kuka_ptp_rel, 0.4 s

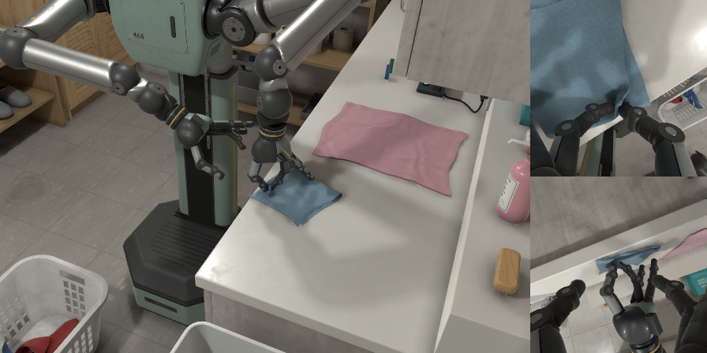R joints 86 0 -97 101 -26 -9 18, 362 340 966, -6 84 -54, -96 11 27, 82, tips 0 -51 145, 23 103 129, 0 49 146, -23 103 129. L joints -5 120 -9 127 -59 16 -92, 370 448 926, 2 -2 -100, 74 -67 2, 1, tips 0 8 143, 23 -103 128, 0 -11 146, -23 -103 128. Torso joints 678. Camera 1322 825 1759, -73 -30 -62, -40 92 3

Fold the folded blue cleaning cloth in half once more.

R: GRIP(82.1)
L: GRIP(8.5)
L: SET_thumb({thumb_x 0.0, thumb_y 24.5, thumb_z 4.4})
L: SET_middle({middle_x 0.0, middle_y 3.1, middle_z -2.6})
